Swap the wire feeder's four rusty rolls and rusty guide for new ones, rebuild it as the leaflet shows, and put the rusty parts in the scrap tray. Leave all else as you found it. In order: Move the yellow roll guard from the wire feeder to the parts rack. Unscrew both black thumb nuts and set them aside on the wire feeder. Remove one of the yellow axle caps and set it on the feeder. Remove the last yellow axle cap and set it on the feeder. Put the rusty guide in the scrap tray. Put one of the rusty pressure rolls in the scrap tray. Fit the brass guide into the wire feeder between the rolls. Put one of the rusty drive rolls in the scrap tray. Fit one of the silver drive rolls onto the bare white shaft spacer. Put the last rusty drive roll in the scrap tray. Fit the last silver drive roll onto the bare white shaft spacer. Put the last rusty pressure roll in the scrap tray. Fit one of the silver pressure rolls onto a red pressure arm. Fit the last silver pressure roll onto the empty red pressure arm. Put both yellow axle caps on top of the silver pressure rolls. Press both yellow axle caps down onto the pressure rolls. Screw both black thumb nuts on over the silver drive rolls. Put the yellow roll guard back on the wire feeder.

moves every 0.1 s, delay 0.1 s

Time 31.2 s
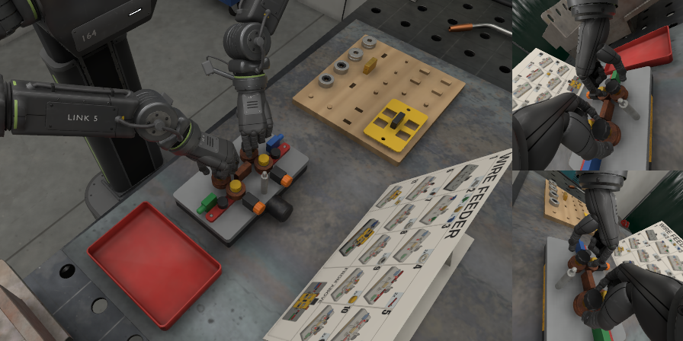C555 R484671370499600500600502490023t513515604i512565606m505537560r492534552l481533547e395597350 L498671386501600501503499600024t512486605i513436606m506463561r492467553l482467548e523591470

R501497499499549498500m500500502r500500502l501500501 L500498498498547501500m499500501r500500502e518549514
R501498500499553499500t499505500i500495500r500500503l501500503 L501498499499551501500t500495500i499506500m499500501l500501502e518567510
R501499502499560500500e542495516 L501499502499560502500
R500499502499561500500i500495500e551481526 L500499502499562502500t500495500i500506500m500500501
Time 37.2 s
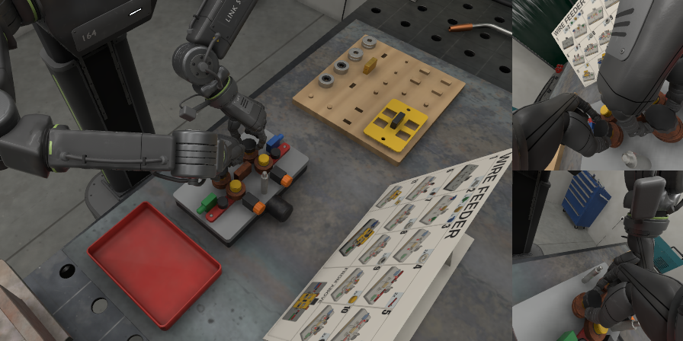C555 R484670370500600500535500594014t512521604i516558606m506538552r492535547l482535543e406615350 L498670386500600500404500527014t513479604i514442605m505463553r492465547l482465543e509588449

R498499500500509500500t503517495i500479493 L499499500500508500500t505479493i501518494r500499499
R498499500500520500500t501507499i499491498 L500499500500520500500t502491498i500508498
R498499500500540500500t500499500i501500500 L500499500500539500500t500501500i501500500r500501500e517496526
R499499499500555500500t500499500i501501500e468475492 L500499500500555500500i501499500r500501501
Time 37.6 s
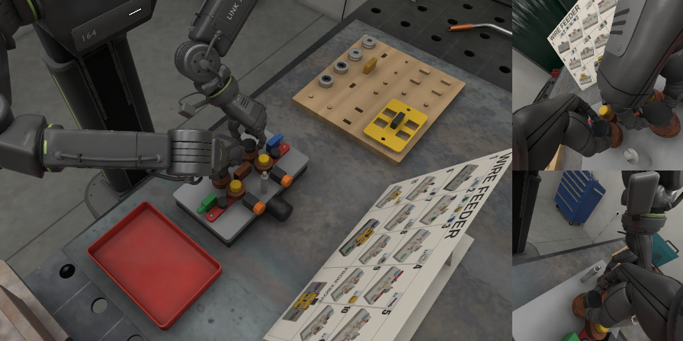C555 R484670370500600500551500586015t512521604i515560606m506538552r492535547l482535543e402614349 L498670386500600500410500544016t514480605i513441605m505463553r492464547l482465543e511587452

R499499500500562500500t500498500i501501500 L499499501500561500500t499501500i501498500
R499499501500561499500t500498500i500501500 L499499502500561500500t499501500i500498500e528511543
R499499502501557499500t500495500i500502500m500500501e496447509 L500499502500557500500t499504499i500496500e526516540
R499498503501553499500t501495500i499503500m500499505r500498502l500499501e502460509 L500500502500554500500t499505499i499496500m500501504r500500503l500501501e522518534
